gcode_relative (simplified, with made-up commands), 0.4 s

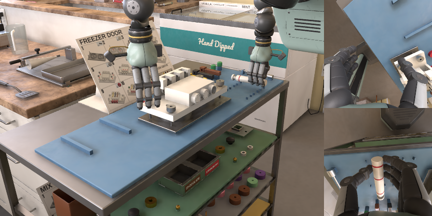R 372 -331 58, 0 0 -100, 0 100 0, 21, tips 0 -20 144, 23 18 146, 0 19 146, -23 19 146. L 403 299 204, 0 0 -100, 82 -58 1, 98, tips 0 59 145, 23 -58 147, 0 -57 147, -23 -58 147. Base. Camera -230 931 566, 61 -67 -42, -75 -66 -4

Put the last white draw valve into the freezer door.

T1 G91 G1 X-52.5 Y86.1 Z14.6 A0.0 B0.0 C0.0 S6.3
T1 M100 (thumb) 0.0 -2.2 1.3
T1 M100 (index) 0.0 0.2 0.1
T1 M100 (middle) 0.0 0.3 0.2
T1 M100 (ring) 0.0 0.2 0.6
T2 G91 G1 X-0.3 Y0.0 Z0.1 A0.0 B0.0 C0.0 S99.1
